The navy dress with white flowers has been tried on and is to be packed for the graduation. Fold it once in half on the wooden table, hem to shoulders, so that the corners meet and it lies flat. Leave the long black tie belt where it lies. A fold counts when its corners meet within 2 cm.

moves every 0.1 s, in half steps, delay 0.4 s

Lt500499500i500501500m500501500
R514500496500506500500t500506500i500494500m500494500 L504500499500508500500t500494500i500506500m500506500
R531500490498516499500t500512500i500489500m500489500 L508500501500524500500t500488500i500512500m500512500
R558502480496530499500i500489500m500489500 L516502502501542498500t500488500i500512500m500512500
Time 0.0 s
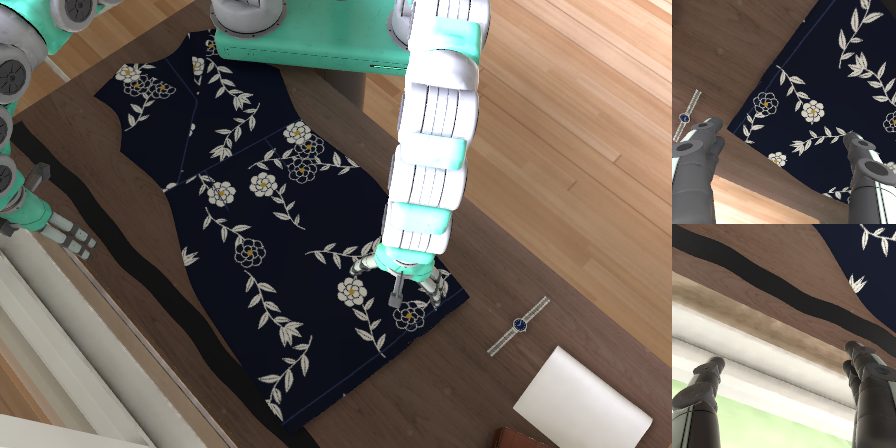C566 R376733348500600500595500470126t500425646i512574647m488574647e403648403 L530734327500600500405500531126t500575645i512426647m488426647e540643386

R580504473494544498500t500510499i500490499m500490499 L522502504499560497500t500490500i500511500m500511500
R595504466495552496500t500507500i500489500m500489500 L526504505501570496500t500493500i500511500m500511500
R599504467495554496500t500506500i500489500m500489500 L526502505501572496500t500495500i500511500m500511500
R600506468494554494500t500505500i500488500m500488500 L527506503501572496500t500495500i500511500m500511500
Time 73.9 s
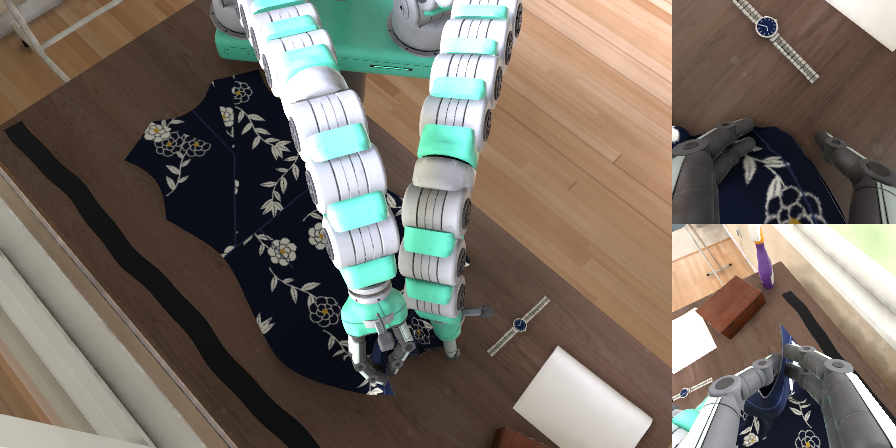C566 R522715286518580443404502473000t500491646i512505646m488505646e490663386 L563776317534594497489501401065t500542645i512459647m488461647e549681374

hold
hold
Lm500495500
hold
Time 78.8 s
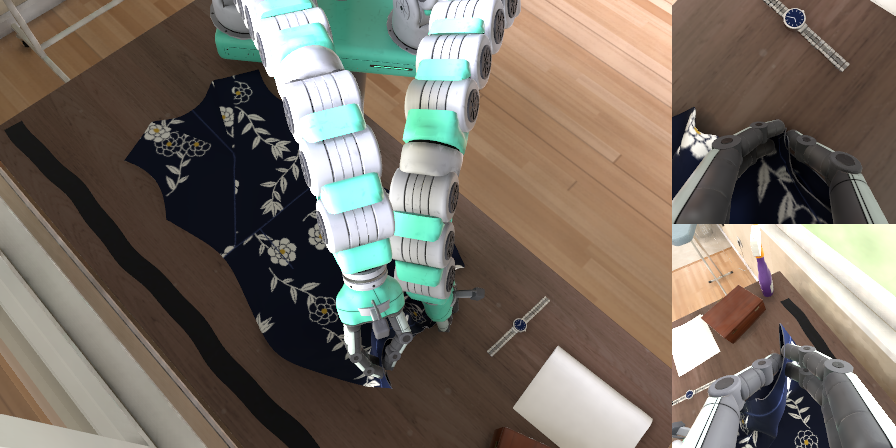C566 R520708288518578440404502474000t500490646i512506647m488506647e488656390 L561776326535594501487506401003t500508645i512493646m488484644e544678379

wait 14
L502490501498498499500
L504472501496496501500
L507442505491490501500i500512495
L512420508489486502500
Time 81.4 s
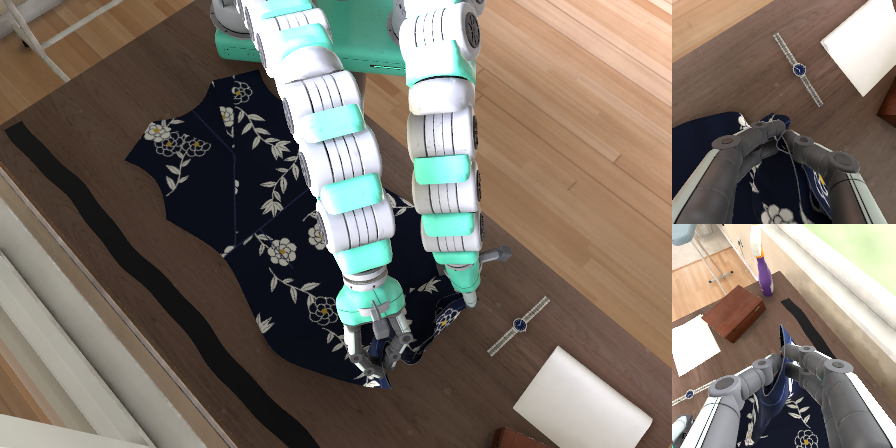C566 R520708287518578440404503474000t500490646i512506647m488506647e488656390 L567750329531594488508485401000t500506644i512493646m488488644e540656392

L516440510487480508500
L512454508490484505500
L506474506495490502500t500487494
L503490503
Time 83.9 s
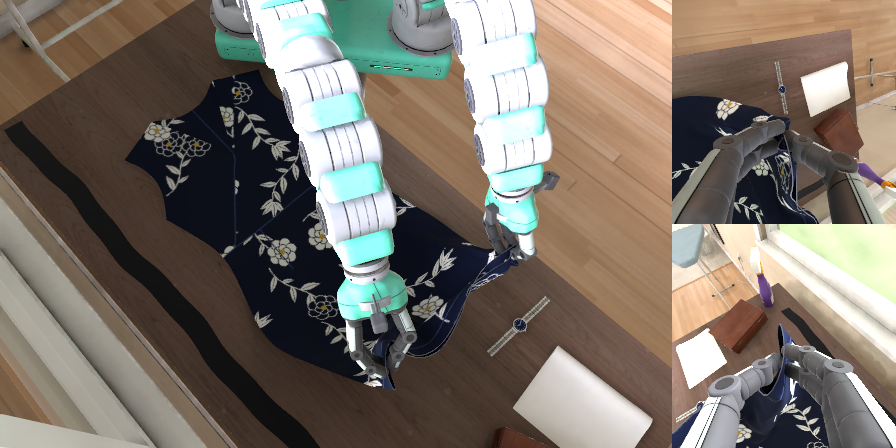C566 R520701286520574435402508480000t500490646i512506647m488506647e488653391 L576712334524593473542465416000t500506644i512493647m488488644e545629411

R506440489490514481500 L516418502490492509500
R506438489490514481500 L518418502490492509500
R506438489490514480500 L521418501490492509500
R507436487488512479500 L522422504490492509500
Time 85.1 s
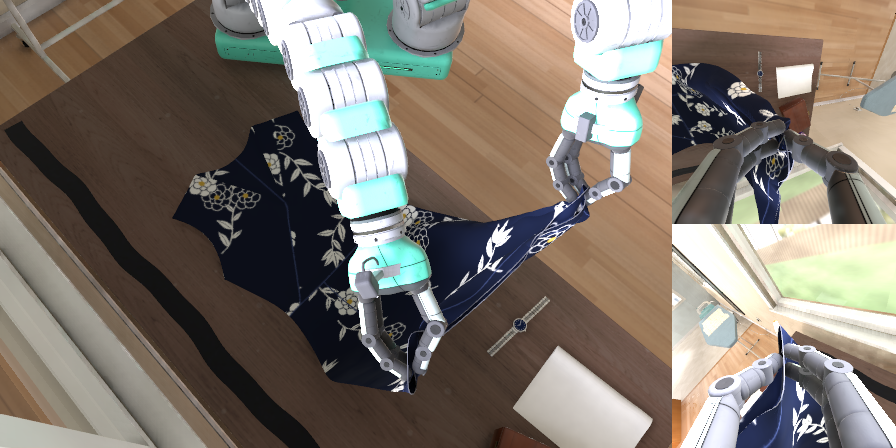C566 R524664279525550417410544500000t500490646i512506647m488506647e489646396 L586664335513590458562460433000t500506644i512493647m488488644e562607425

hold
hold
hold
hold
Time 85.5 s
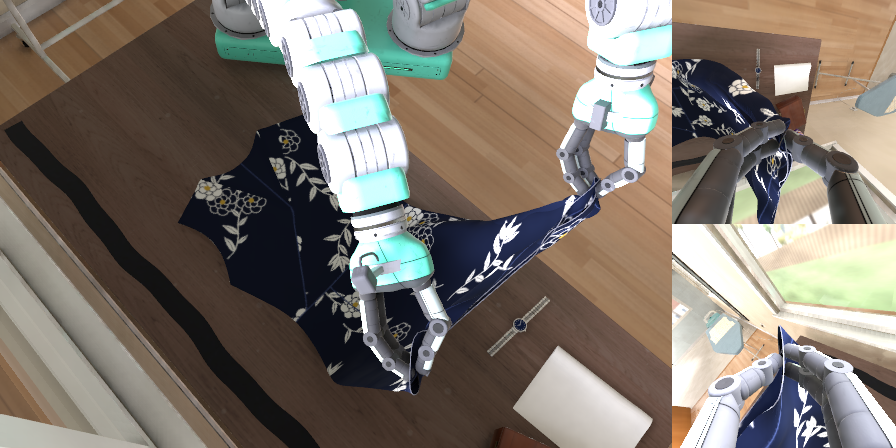C566 R525661279525547416412548501000t500490646i512506647m488505647e490646395 L588661335511589456564460435000t500506644i512493647m488487644e565606426

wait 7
Le508496501
Le512494502
Le514492503
hold
Le516494503
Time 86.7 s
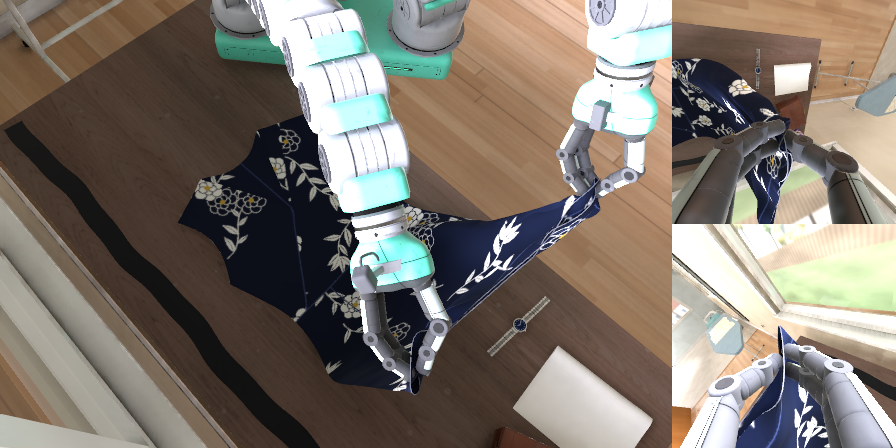C566 R525661279525547416412548501000t500490646i512506647m488505647e490646396 L587661335512589456564460435000t500506644i512493647m488487644e565606426

R500500500 L500498500
Le512498502
L500498500
hold
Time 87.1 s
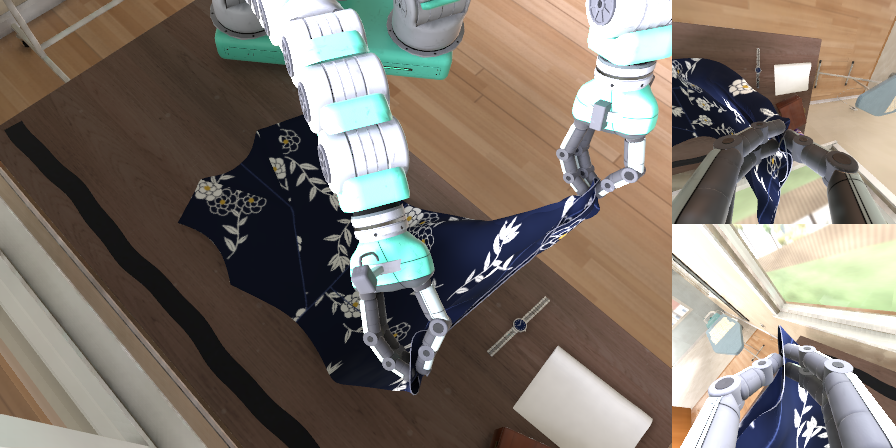C566 R525661279525547416412548501000t500490646i512506647m488506647e490646396 L587661335511589456564460435000t500506644i512493647m488487644e566605427

Le512500502
R495510507503500499500 L496510511
R490524518506502496500 L483526524501498498500
R479542535511504493500 L471544545504496495500
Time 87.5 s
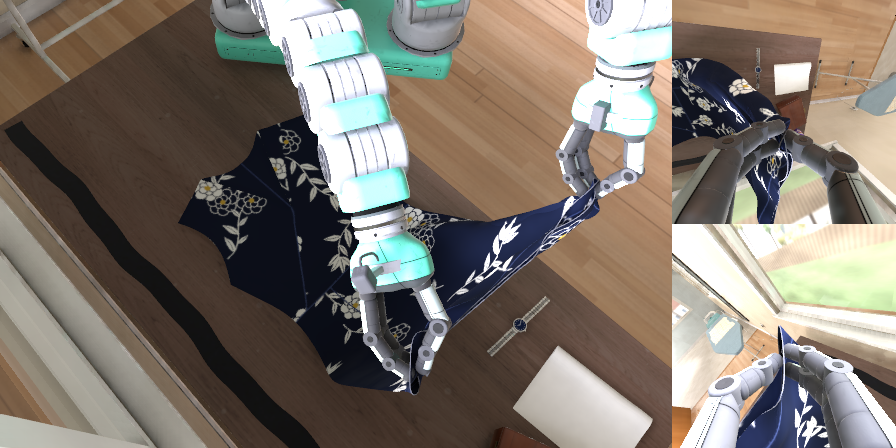C566 R525661279525547415412548501000t500490646i512506647m488506647e490646396 L587661335511589456564460435000t500506644i512493647m488487644e569604427

R472558550516504491500 L456562559504494495500
R465564558520506490500 L448568569504494495500
R460570558522506491500 L448566571504494495500
R455566556520506492500 L444568569506494494500
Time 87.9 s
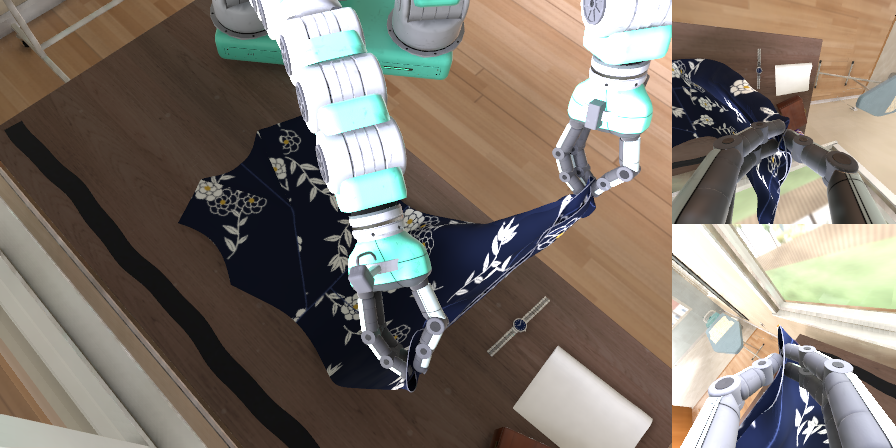C566 R524663280525548416413549502000t500490646i512506647m488506647e488643398 L586663337512589456565459435000t500506644i512493647m488488644e569604430

R452568557520506492500 L442566569506494494500
R451564561520506490500 L440566568506494496500
R451564561522506491500 L439564570504494495500
R444560563522506493500 L439562570504494495500
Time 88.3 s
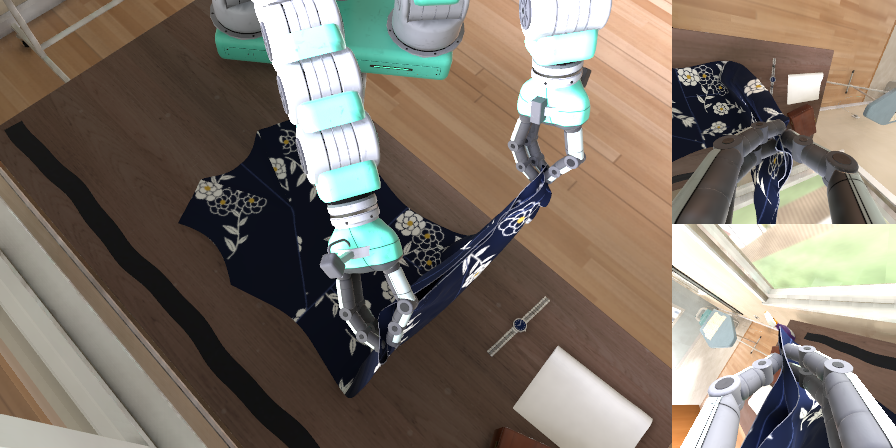C566 R517676291525556421417554511000t500490646i512506647m488506647e481635407 L577676350518589458565458437000t500506644i512493647m488488644e559604441

R440560562519506494500 L436562567504494495500
R438562563519506494500 L436560568506494496500
R435556564519508494500 L432558567506496496500
R431558565519508494500 L432560565506496496500
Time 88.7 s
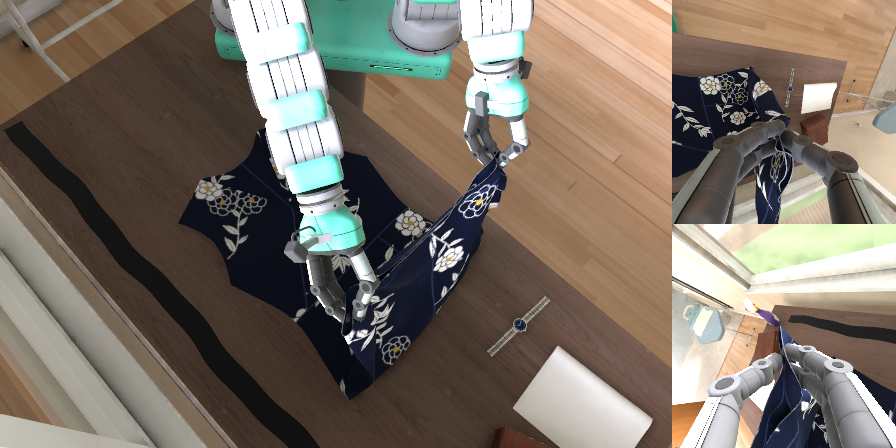C566 R507690304526564427421558522000t500490646i512506647m488506647e472631413 L565690364523589461566456439000t500505644i512493647m488488644e545606451

R431562563519506494500e431506520 L431560565504496495500
R432562561517506493500 L432562565503494497500
R432562561517506495500 L434564566503494497500
R432564561516506497500 L436564562503496497500
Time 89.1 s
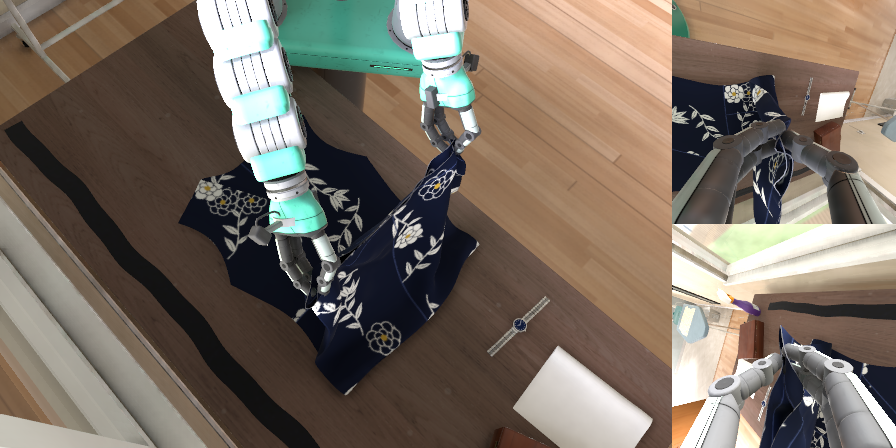C566 R495702317526570434426558533000t500490646i512506647m488506647e461629419 L552703378528589464567455441000t500505644i512493647m488488644e530612459

R432566561514506496500 L435566564503496497500
R434568562514504496500 L435568564505496498500
R433566559514504496500 L434566562503496497500
R434568560514504496500 L436566560503496497500
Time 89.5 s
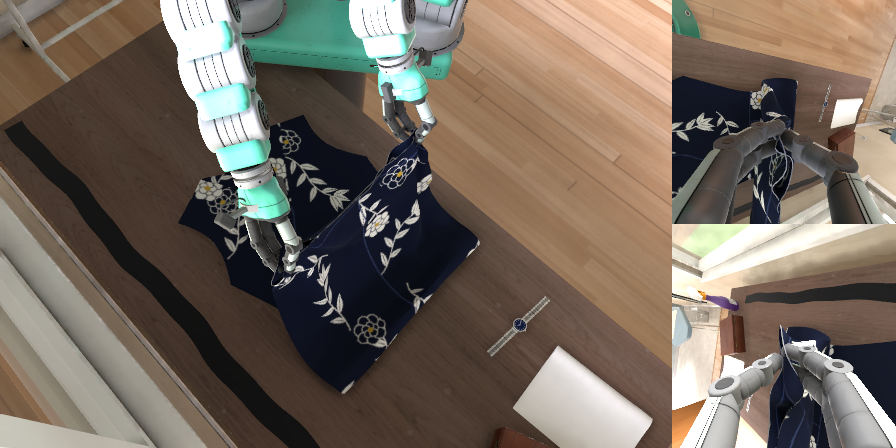C566 R481715330526576441430557543000t500490646i512506647m488506647e448630424 L538715391533588466567453442000t500505644i512493647m488488644e515620468

R435566558512506496500 L438568561
R435566558511506498500 L438570561504498499500
R435568558511506498500 L439568559503496499500e444552533
R433570557511504498500 L437570558503496497500e444548527
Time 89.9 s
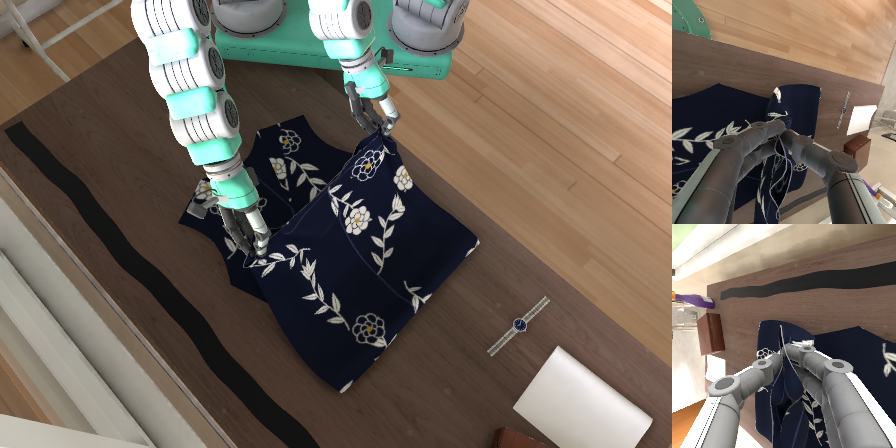C566 R468729343526580447433555550000t500490646i512506647m488506647e435634428 L525729404536588468567452444000t500505644i512493647m488488644e502629476

R436572560511504498500 L437572558e450540516
R442566556510504497500 L443566554503498499500e458528506
R448556545509504499500 L451558549
R458544534506502500500 L461544537502498501500
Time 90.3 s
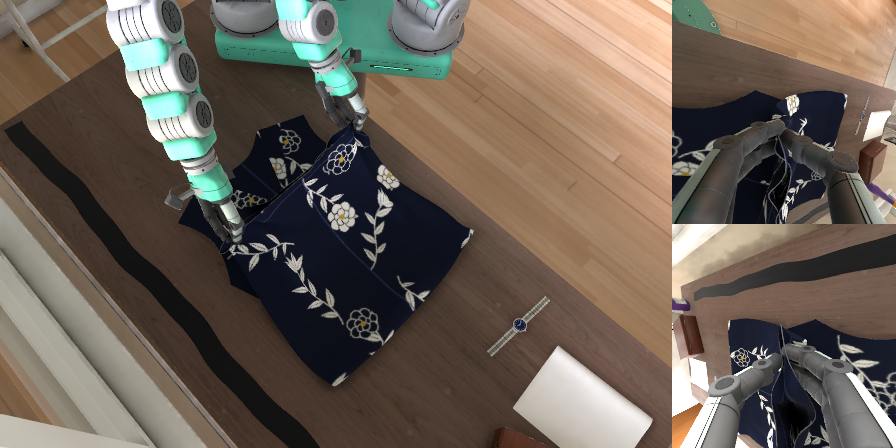C566 R454743355526583451437553556000t500490646i512506647m488506647e423640431 L513743416539587470567451445000t500505644i512493647m488488644e490640484

R471534528506502500500 L472532526
R483520517 L484518516
hold
hold
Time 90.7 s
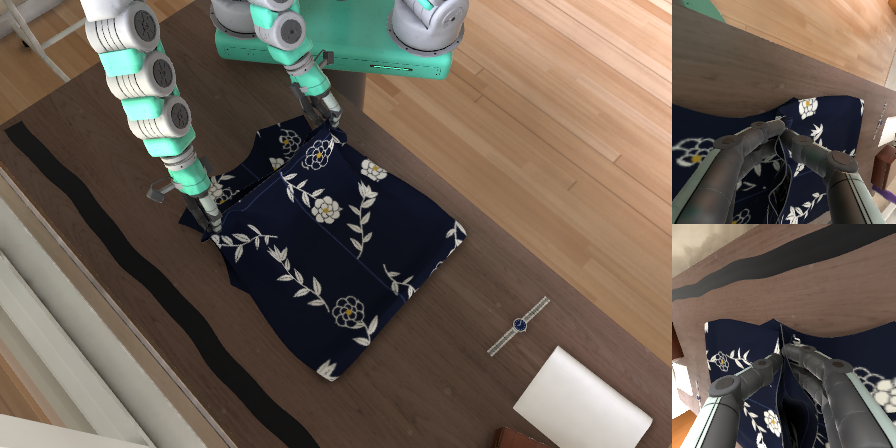C566 R442756366527586456439551561000t500490646i512506647m488506647e410647434 L501757428542586471567449445000t500505644i512493647m488488644e480649488

hold
hold
R500500500
hold
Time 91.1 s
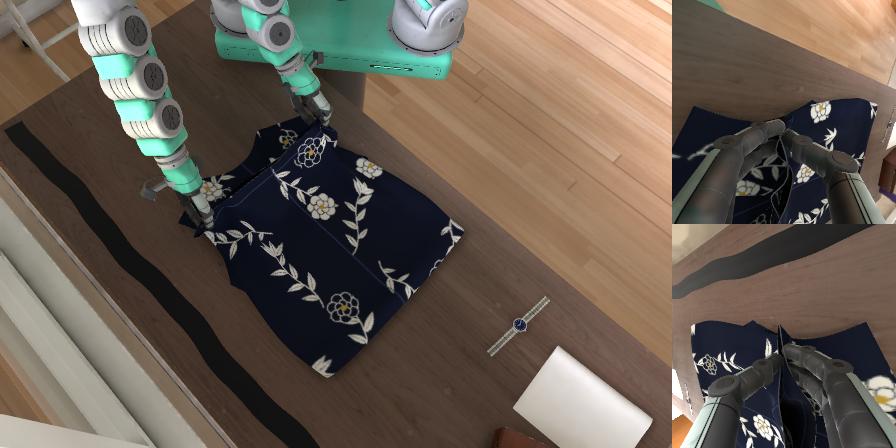C566 R438761370526587458440549563000t500490646i512506647m488506647e407650435 L497761431542586472567450446000t500505644i512493647m488488644e477652490

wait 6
Le500494489
Le502488477
Le503484473
Le504482470
Le507482468
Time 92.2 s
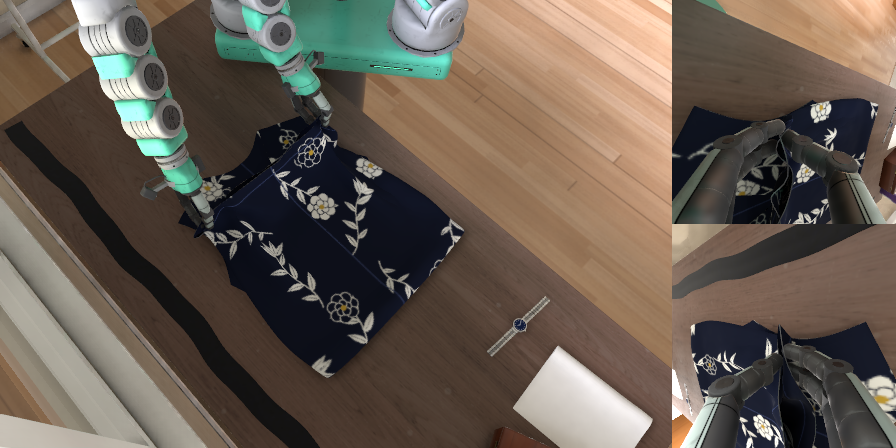C566 R438761370526587458440549563000t500490646i512506647m488506647e407650435 L497761431542587472567450445000t500505644i512493647m488488644e477651489

Le506486472
Le506488472
Le506488472
Le508488471
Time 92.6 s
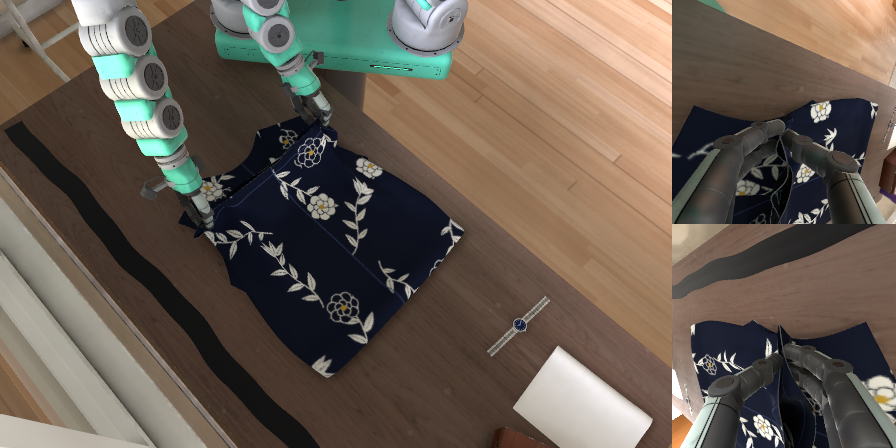C566 R438761370526587458440549563000t500490646i512506647m488506647e407650435 L497761431542587472567450445000t500505644i512493647m488488644e478649485

Le509488469
Le507490473
Le507492473
Le508492471
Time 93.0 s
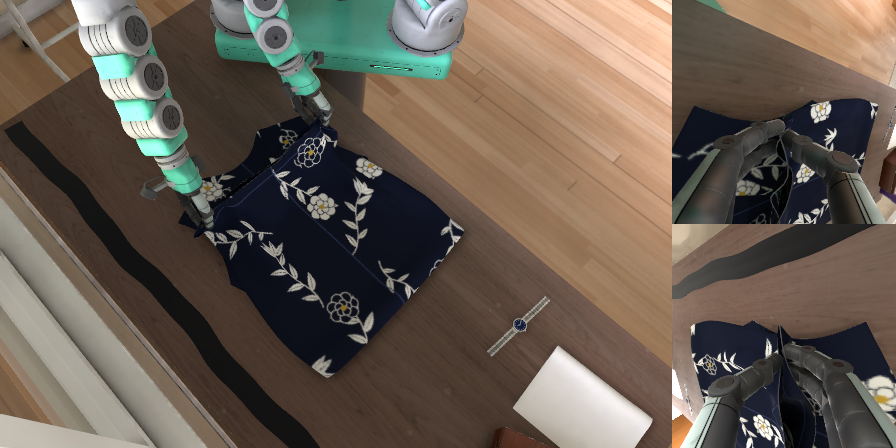C566 R438761370526587458440549563000t500490646i512506647m488506647e407650435 L497761431542586472567450445000t500505644i512493647m488488644e479646480

Le511494470
Le511494470
Le512494466
Le514496467
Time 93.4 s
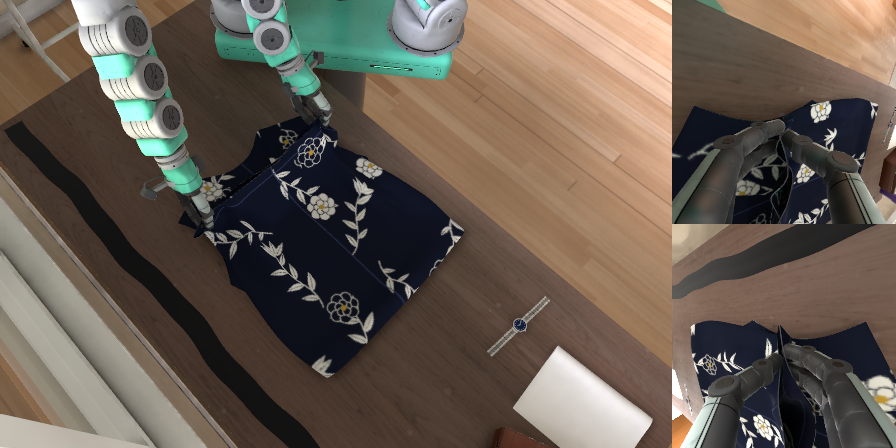C566 R438761370526587458440549563000t500490646i512506647m488506647e407650435 L497761431542587472567450445000t500505644i512493647m488488644e481644474

Le513496469
Le514498467
Le515500465
Le517500464
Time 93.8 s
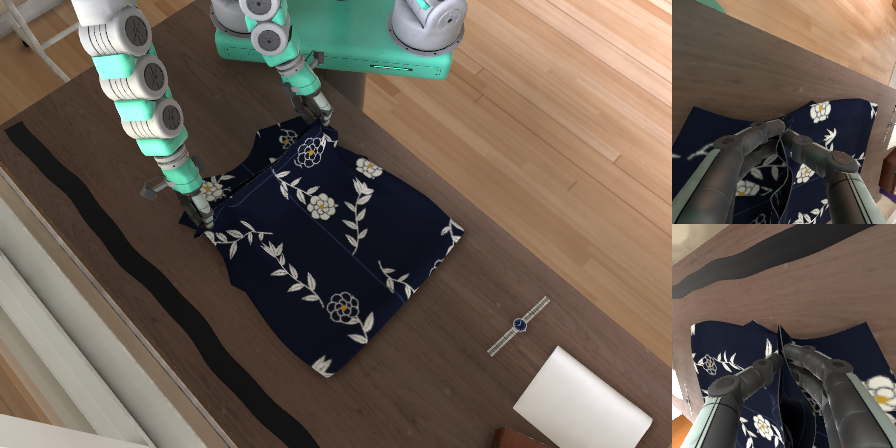C566 R438761370526587458440549563000t500490646i512506647m488506647e407650435 L497761431542587472567450446000t500505644i512493647m488488644e484642468

Le520502460
Le520504460
Le520506462
L502500501501500498500e522508461
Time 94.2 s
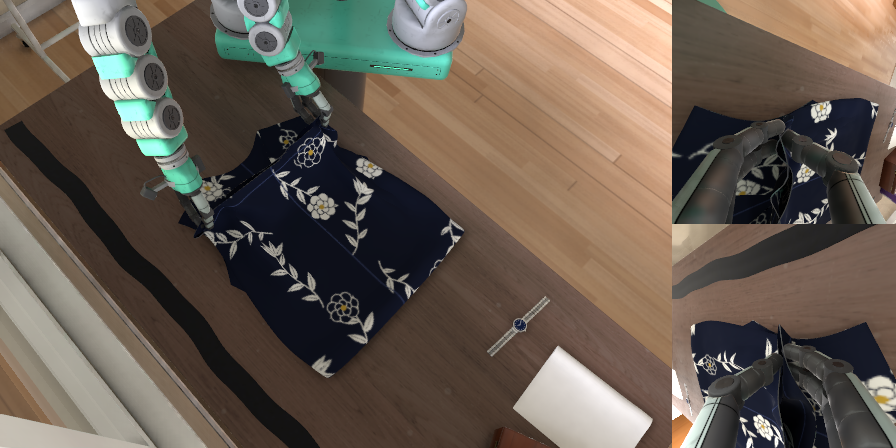C566 R438761370526587458440549563000t500490646i512506647m488506647e407650435 L497761431541587472567450445000t500505644i512493647m488488644e486641462

R497504503 L496506505e513512469
R485514512 L487516519e489516494
R473526522 L479526537e464522519
R461536533 L469536553
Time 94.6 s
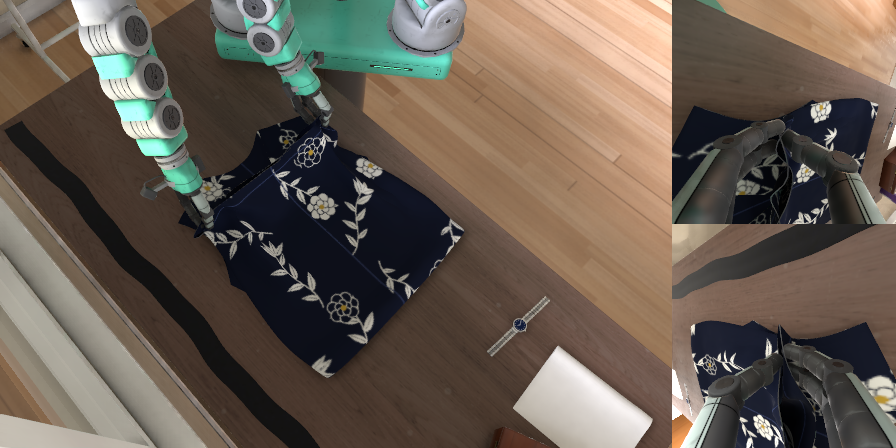C566 R438761370526587458440549563000t500490646i512506647m488506647e407650435 L497761431541587472567450445000t500505644i512493647m488488644e491642455

R458542536 L463542557
R460540535 L465540551
R469534529 L470534543e464530519
R477526522 L477524530e482524502
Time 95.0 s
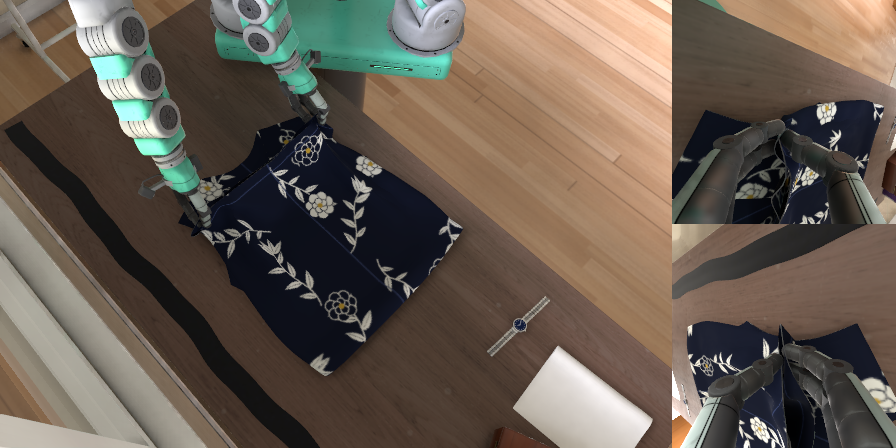C566 R435764372526587458440549563000t500490646i512506647m488506647e404652436 L495764435542586472567450445000t500505644i512493647m488488644e489645452

R485518514 L485516518e491516497
L494508506e497508497
Rt500519491
hold
